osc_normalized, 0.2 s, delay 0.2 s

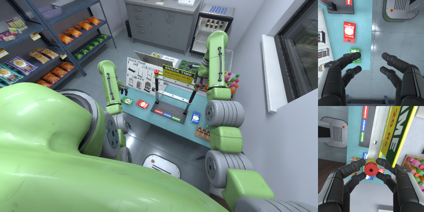R 617 -13 418, 0 0 -100, 98 21 0, 22, tips 18 -19 146, 18 19 147, -18 19 146, -18 -19 147. L 405 463 288, 0 0 -100, -100 0 0, 45, tips 18 31 146, 18 -30 146, -18 -30 146, -18 30 146. Base. Camera 96 29 919, 47 21 -86, 40 -92 0

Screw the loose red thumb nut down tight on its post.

[0.000, 0.000, 0.000, 0.000, 0.000, 0.000, 0.89, 0.000, 0.023, 0.000, 0.000, -0.019, 0.001, 0.000, -0.016, 0.000, 0.000, 0.026, 0.000, 0.000, 0.000, 0.000, 0.000, 0.000, 0.000, 0.28, 0.000, 0.000, 0.000, 0.000, 0.000, 0.000, 0.000, 0.000, 0.000, 0.000, 0.000, 0.000, 0.000, 0.000, 0.000]
